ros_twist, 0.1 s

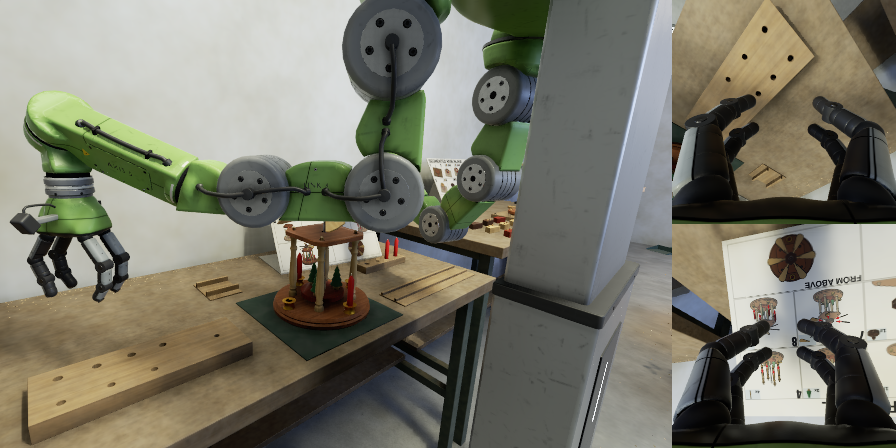R 611 -333 937, 56 -16 -82, 28 96 1, 30, tips 18 -23 146, 18 23 147, -18 23 147, -18 -23 147. L 431 504 921, 0 -1 -100, 74 67 0, 63, tips 19 39 146, 18 -39 147, -18 -39 147, -18 38 146. Base. Camera -215 555 1160, 71 -67 -22, -68 -74 5

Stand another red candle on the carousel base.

right_twist: {linear: {x: -0.006, y: -0.011, z: -0.019}, angular: {x: -0.07, y: 0.04, z: -0.17}}
right_gripper: {position: 0.030}
right_thumb: {thumb_x: 0.000, thumb_y: 0.000, thumb_z: 0.000}
right_index: {index_x: 0.000, index_y: 0.000, index_z: 0.000}
right_middle: {middle_x: 0.000, middle_y: 0.000, middle_z: 0.000}
right_ring: {ring_x: 0.000, ring_y: 0.000, ring_z: 0.000}
left_twist: {linear: {x: 0.000, y: 0.000, z: 0.000}, angular: {x: 0.00, y: 0.00, z: 0.00}}
left_gripper: {position: 0.062}
left_thumb: {thumb_x: 0.000, thumb_y: 0.000, thumb_z: 0.000}
left_index: {index_x: 0.000, index_y: 0.000, index_z: 0.000}
left_middle: {middle_x: 0.000, middle_y: 0.000, middle_z: 0.000}
left_ring: {ring_x: 0.000, ring_y: 0.000, ring_z: 0.000}
cmd_vel: {linear: {x: 0.000, y: 0.000}, angular: {z: 0.00}}
